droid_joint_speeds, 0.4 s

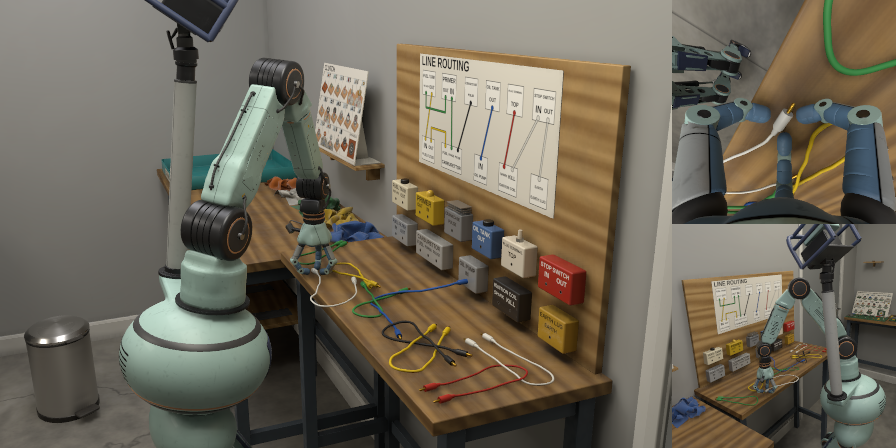R joints -41 25 123 -11 26 48, 287 265 2, 0 0 -100, 100 3 0, 32, tips 0 -25 132, 20 12 132, -20 12 132. Torso joints 280. Base. Camera -287 -1497 714, 33 90 -29, 94 -35 -2

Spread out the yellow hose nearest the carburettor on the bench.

[-0.01, -0.06, 0.00, 0.02, 0.06, -0.02, 0.77, 0.000, 0.000, 0.000, 0.000, 0.000, 0.000, 0.000, -0.001, 0.002, 0.000, 0.000, 0.000, 0.000]
